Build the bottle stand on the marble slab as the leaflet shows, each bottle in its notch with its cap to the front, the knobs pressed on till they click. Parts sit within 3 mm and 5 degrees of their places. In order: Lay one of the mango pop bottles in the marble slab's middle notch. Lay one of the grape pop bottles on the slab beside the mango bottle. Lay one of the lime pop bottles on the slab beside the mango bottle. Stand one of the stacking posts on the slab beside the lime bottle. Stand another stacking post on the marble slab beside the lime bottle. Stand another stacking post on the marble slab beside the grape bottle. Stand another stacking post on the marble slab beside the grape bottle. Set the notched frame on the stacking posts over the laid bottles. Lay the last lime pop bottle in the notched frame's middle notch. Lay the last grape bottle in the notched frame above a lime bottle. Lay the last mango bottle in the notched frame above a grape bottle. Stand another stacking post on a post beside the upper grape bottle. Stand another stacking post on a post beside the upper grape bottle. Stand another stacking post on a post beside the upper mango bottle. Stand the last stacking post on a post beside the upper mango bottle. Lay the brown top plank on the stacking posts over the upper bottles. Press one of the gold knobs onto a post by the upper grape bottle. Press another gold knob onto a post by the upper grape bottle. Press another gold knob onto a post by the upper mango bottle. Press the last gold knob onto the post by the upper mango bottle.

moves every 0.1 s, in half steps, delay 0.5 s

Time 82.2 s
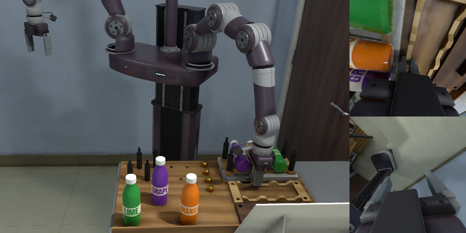C526 R353612626500600500411500546094e404508625 L577684496499600501506501400011e563562519

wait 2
L500480500
L501462498
L501464498
L500476500
L501488498
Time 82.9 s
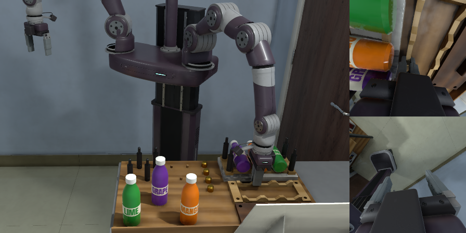C526 R353612626500600500411500546094e404508625 L576684496499600501506501400011e563562519

hold
L500498500
hold
L499494502
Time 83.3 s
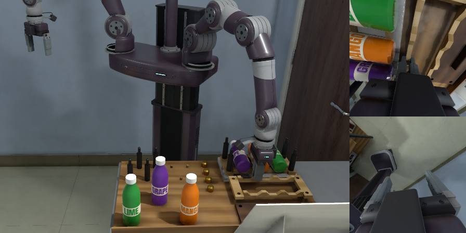C526 R353612626500600500411500546094e404508625 L577678496499600501506501400011e562557520

L499474502
L501450504
L498424512
L498404520
